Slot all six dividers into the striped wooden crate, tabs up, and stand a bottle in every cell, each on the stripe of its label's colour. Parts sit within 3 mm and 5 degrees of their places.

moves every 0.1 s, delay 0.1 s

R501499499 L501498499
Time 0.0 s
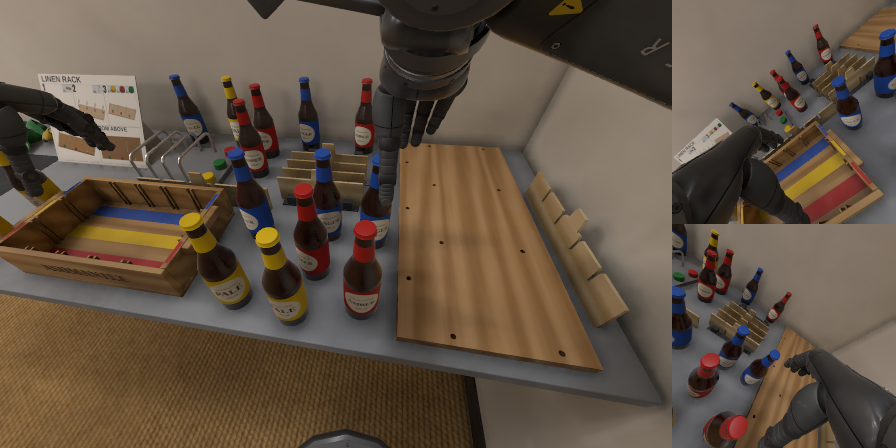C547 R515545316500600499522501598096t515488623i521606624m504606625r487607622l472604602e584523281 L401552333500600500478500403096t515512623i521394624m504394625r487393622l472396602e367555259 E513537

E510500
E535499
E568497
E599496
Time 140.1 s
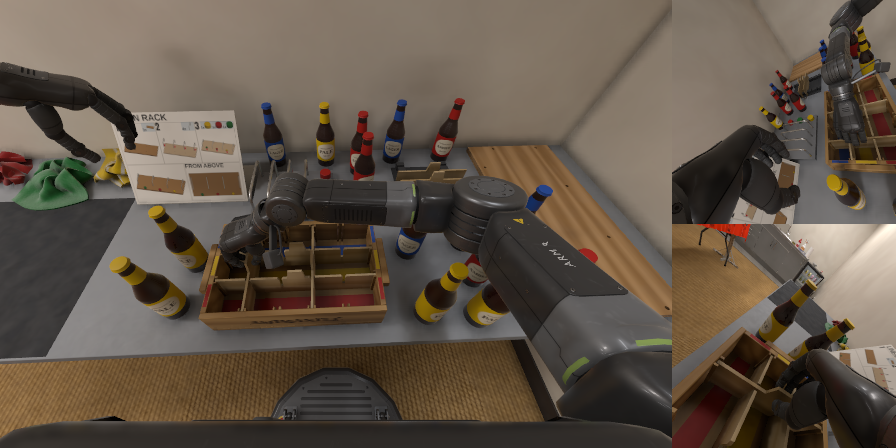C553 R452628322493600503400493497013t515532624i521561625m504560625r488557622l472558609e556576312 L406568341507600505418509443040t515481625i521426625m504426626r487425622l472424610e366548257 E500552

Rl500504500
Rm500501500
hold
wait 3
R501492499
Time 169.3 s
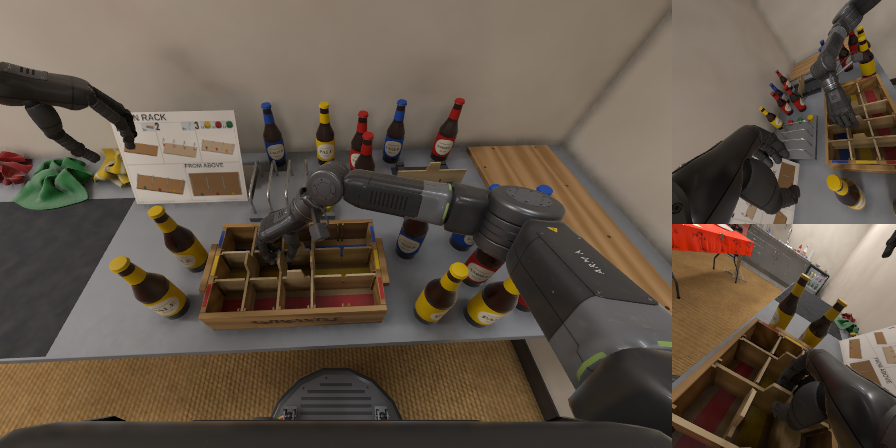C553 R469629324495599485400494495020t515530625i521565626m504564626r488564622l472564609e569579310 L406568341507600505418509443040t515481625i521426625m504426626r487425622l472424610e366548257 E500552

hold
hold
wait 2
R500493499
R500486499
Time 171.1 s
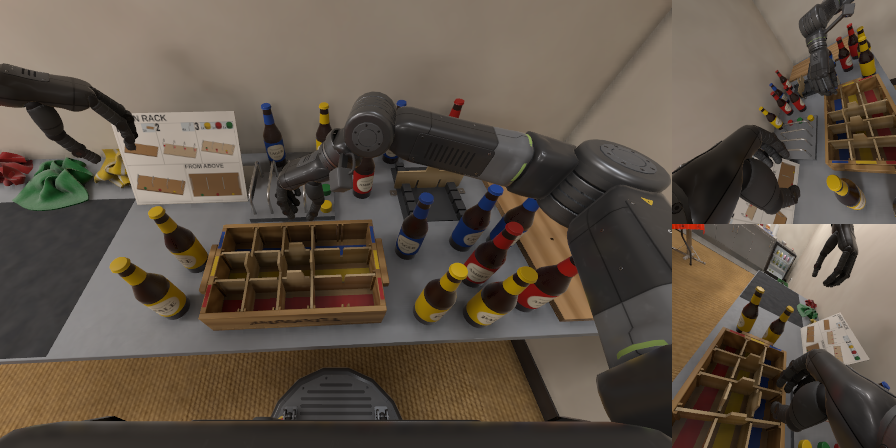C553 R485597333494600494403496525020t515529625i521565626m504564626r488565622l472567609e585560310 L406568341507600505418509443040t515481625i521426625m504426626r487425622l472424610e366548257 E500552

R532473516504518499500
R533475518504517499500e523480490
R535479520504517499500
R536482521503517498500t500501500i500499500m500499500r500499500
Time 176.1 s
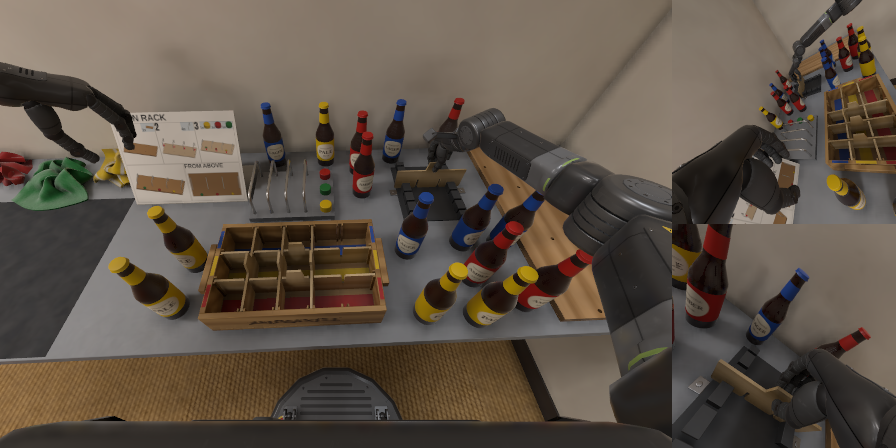C553 R574629404501600503494497600013t515533625i521561626m504561626r488562622l472564609e596568303 L406568341507600505418509443040t515481625i521426625m504426626r487425622l472424610e366548257 E500552

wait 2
Rt500503499i500497499m500499499r500498500l500498500
R500500499t500507498i499495499m500498499r500493500l500493500
Rt500505500i500494500m500495500r500495500l500495500
Rr500494500l500494500
Rt500501501i500496500m500496500r500494500l500494500
Rt500499500i500499500m500495500
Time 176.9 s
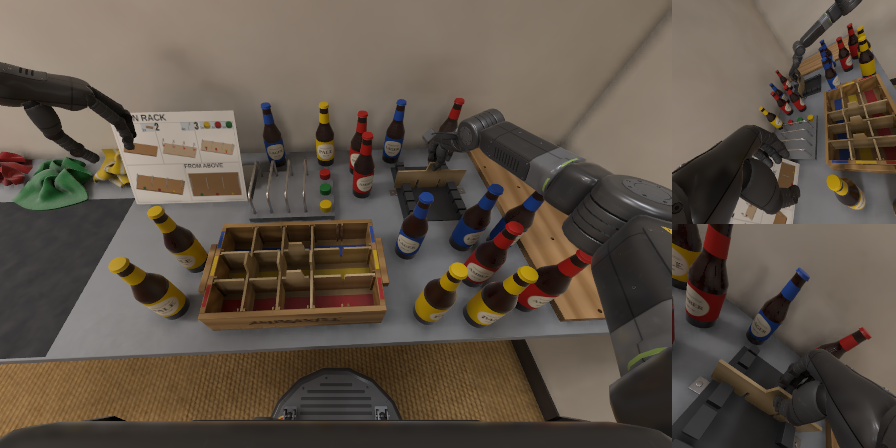C553 R574629404501600503494497600004t515537624i521556626m504557625r488556622l472558609e596568303 L406568341507600505418509443040t515481625i521426625m504426626r487425622l472424610e366548257 E500552

Rm500495500
Rt500501500i500499500m500498500
Rt500508498i500496499m500501499r500498500l501498500
Rt501513496i499494498m500500499
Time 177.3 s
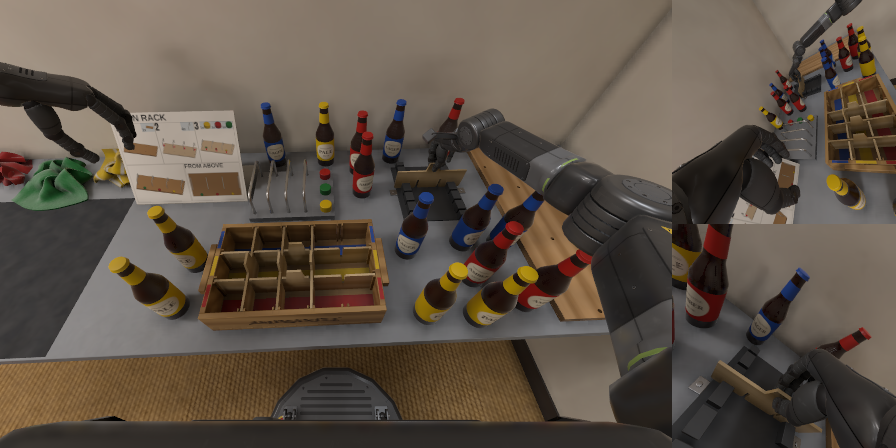C553 R574629404501600503494497600004t515535625i521555626m504553626r488551622l472553609e596568303 L406568341507600505418509443040t515481625i521426625m504426626r487425622l472424610e366548257 E500552

Rt501515495i499493497m500498498
Rt501513496m500496498
Ri500492497
R501497499t501511496
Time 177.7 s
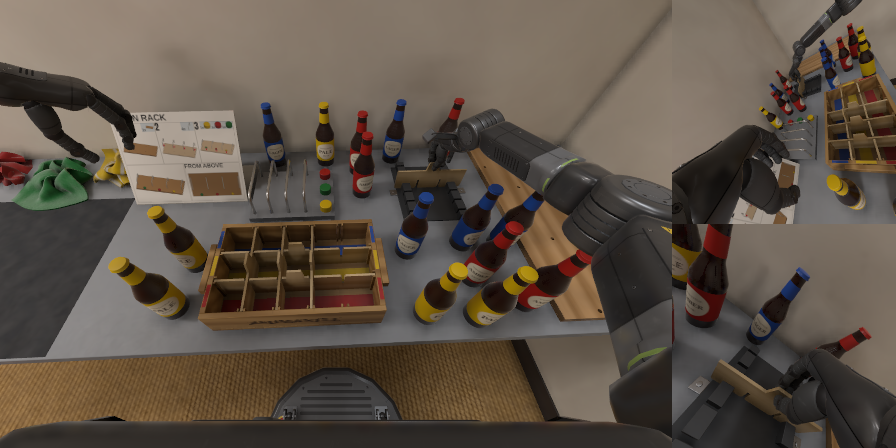C553 R574629404501600503494497600001t515539624i521555626m504555625r488549622l473551609e596568303 L406568341507600505418509443040t515481625i521426625m504426626r487425622l472424610e366548257 E500552

R501493499
R501489499
R500485499e502490501
R501483499
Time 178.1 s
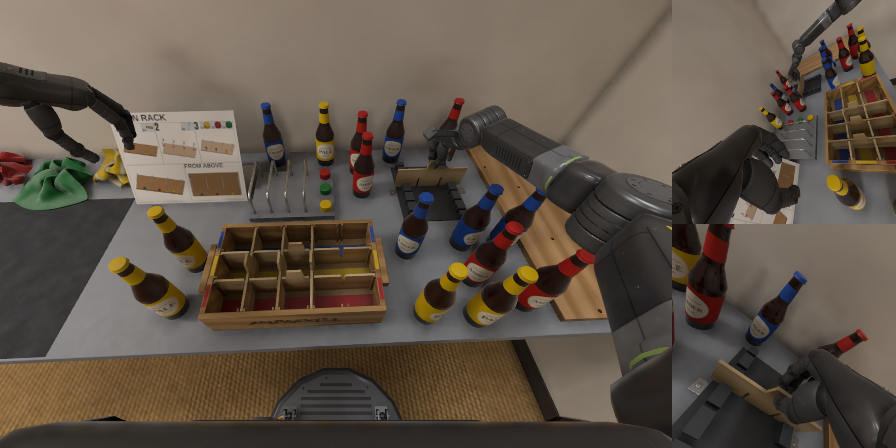C553 R574627404501600503494497600001t515539624i522554626m504555625r488549622l473551609e597568303 L406568341507600505418509443040t515481625i521426625m504426626r487425622l472424610e366548257 E500552

R501482499
R501478499
R500467499
R500457499
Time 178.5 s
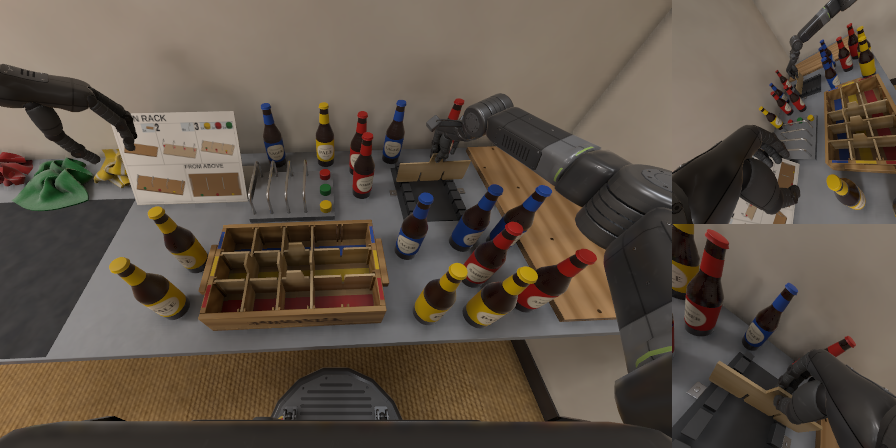C553 R574621404501600503494497600001t515539624i522554626m504555625r488549622l473551609e598564303 L406568341507600505418509443040t515481625i521426625m504426626r487425622l472424610e366548257 E500552

R500451499
R500449499
R501449499e500475502
R500449499
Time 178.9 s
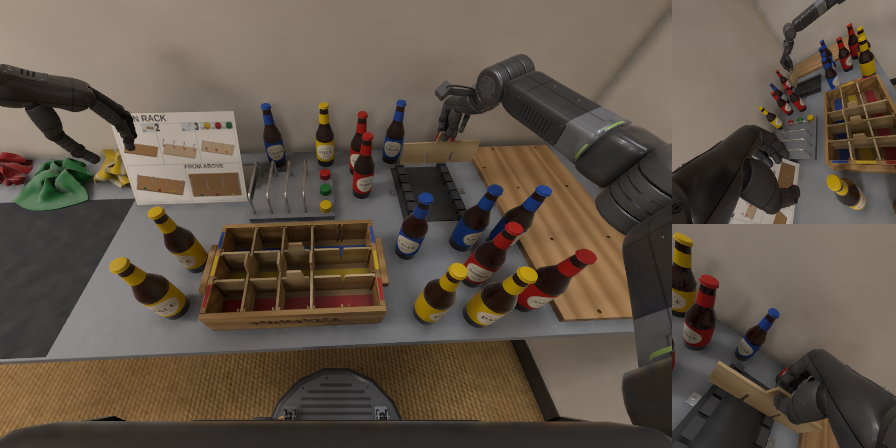C553 R574601404501600504494496600001t515539624i522554626m504555625r488549622l473551609e600557303 L406568341507600505418509443040t515481625i521426625m504426626r487425622l472424610e366548257 E500552

R500449498
R496452495499499501500
R493458489500497501500
R488468483500493500500
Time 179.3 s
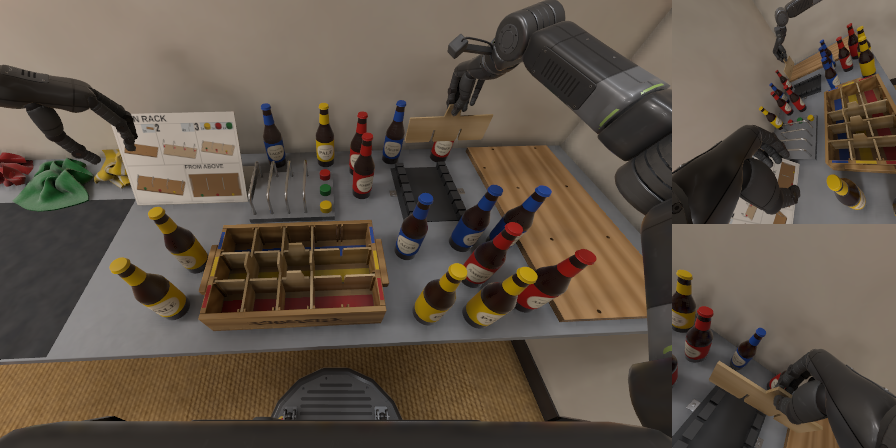C553 R573584403501600503494497600001t515539624i522554626m504555625r488549622l473551609e599548304 L406568341507600505418509443040t515481625i521426625m504426626r487425622l472424610e366548257 E500552

R484479478500488500500
R480488474500485500500
R479493472500484500500e515499489
R477495471500484500500
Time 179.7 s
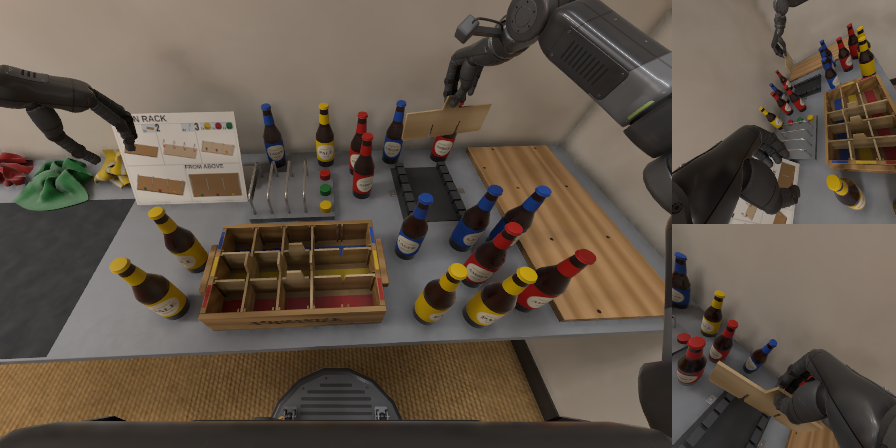C553 R565575394500600504477496597000t515539624i522554626m504555625r488549622l473551609e603545301 L406568341507600505418509443040t515481625i521426625m504426626r487425622l472424610e366548257 E500552

R476495470500484501500i499491497m500495498
R476495470500484501500
R476496470499484501500
R476496470499484500500
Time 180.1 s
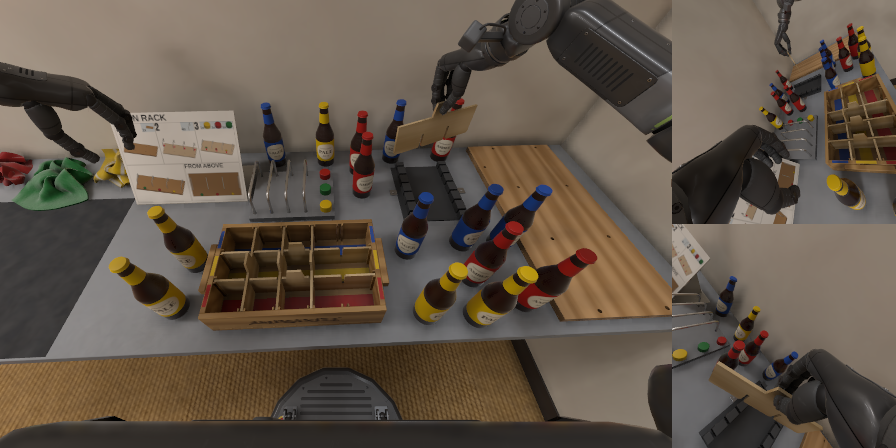C553 R556573383499600504456496590000t515539624i522554626m504555625r488549622l473551609e609545297 L406568341507600505418509443040t515481625i521426625m504426626r487425622l472424610e366548257 E500552

R476495470500485500500
R476495470500485501500
R475495471500484501500e503499497
R475496471500484500500
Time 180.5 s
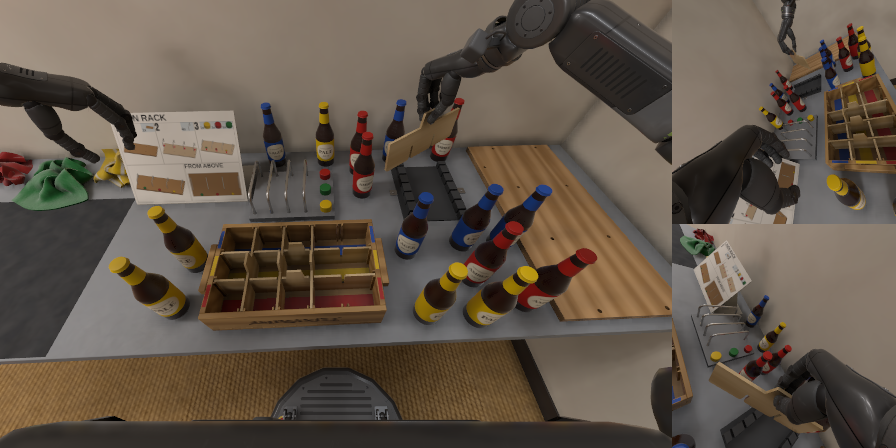C553 R546572372498600504439496579000t515539624i522554626m504555625r488549622l473551609e611546295 L406568341507600505418509443040t515481625i521426625m504426626r487425622l472424610e366548257 E500552

R476495471500484500500
R476497470499484500500
R476496470500484501500
R476497471500484501500
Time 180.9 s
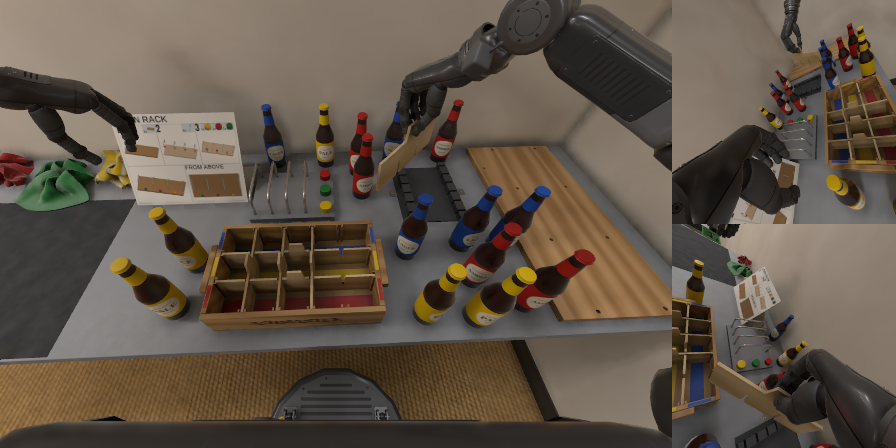C553 R536571361498600503423496563000t515539624i522554626m504555625r488549622l473551609e611547295 L406569342507600505418509443040t515481625i521426625m504426626r487425622l472424610e366548257 E500552

R477499471500484501500
R478501471500485500500
R478502471500485500500e497500503
R478502471500484500500
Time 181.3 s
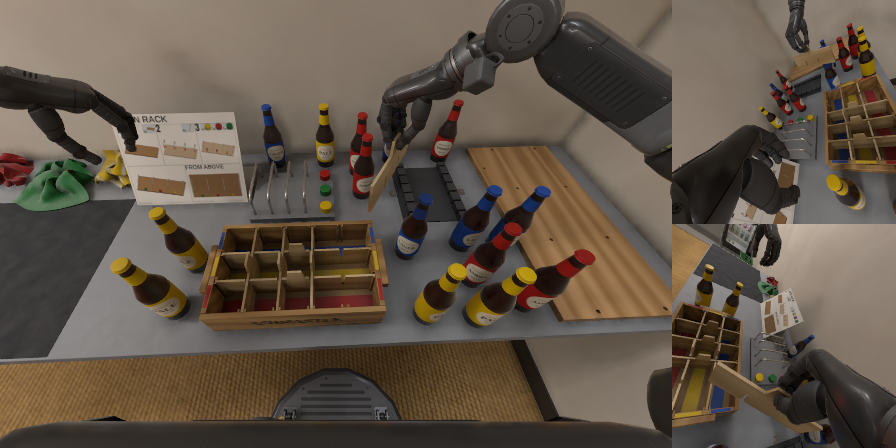C553 R526571350497600503411495545000t515539624i522554626m504555625r488549622l473551609e610548296 L406569342507600505418509443040t515481625i521426625m504426626r487425622l472424610e366548257 E500552

R478503471500484500500
R477504471500484500500
R477506471499484500500t502511496m501495497
R478508473499485500500
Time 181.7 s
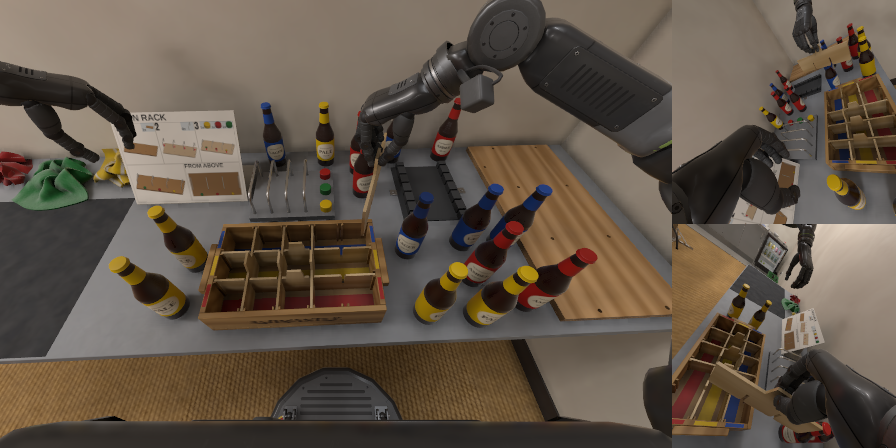C553 R517572338496600503403496525000t515539624i522554626m504555625r488549622l473551609e608548298 L406568341507600505418509443040t515481625i521426625m504426626r487425622l472424610e366548257 E500552

R479508473500485500500
R480510475500484500500
R483513478500484500500
R487518483500487500500
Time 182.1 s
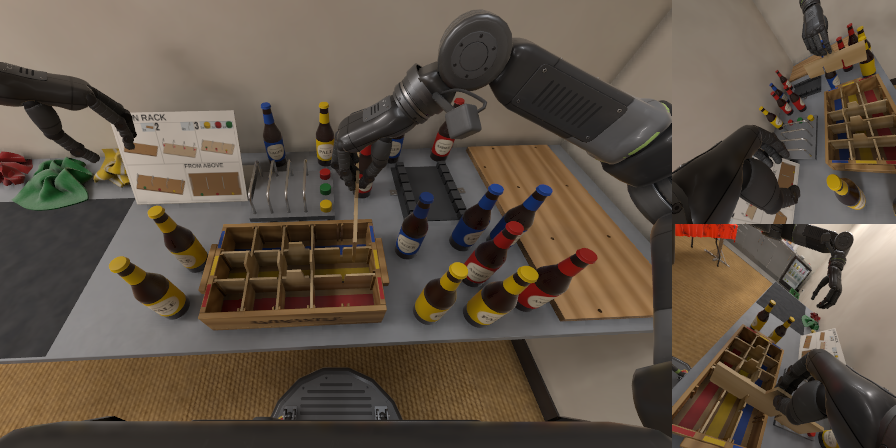C553 R508576328496600501400496504000t516538624i522553626m505554625r488549622l473551609e604551301 L406568341507600505418509443040t515481625i521426625m504426626r487425622l472424610e366548257 E500552

R489522486e494508503
R493525490500497500500
R496527493
R499529496
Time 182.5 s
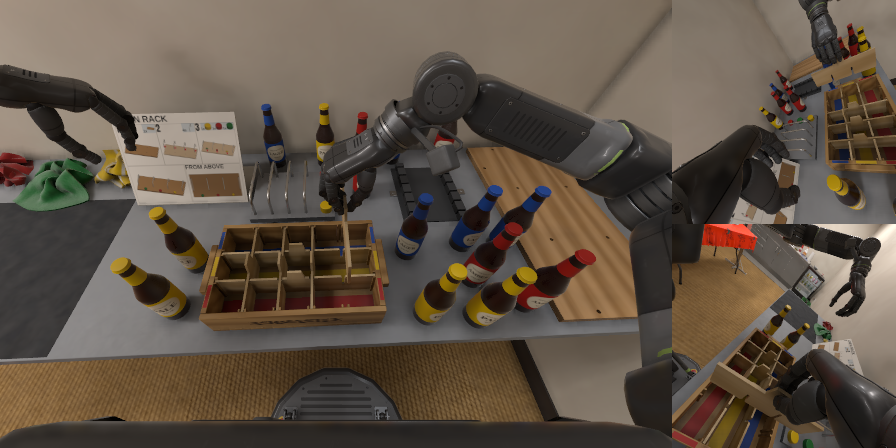C553 R504586324497600501400497494000t516538624i522553626m505554625r488549622l473551609e601555303 L406569342507600505418509443040t515481625i521426625m504426626r487425622l472424610e366548257 E500552

R500529498
R501529499
R501529499
R502525499
